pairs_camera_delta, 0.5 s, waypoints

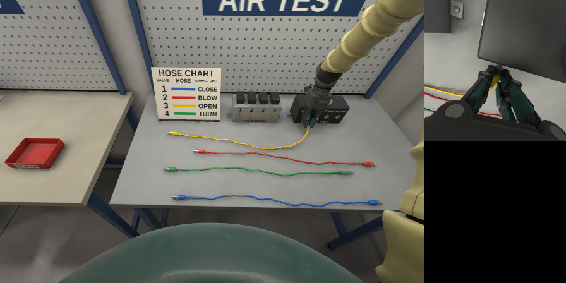R 428 -89 866, 0 73 69, 100 2 -2, 15. Base. Camera 1523, 0 -63 -77

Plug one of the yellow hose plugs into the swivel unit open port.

position x=+0 y=-3 z=+1 rotation rx=-1.5 ry=+0.0 rz=+0.0 grip=-7 | base forward=+0 left=+0 turn_left=+0.0
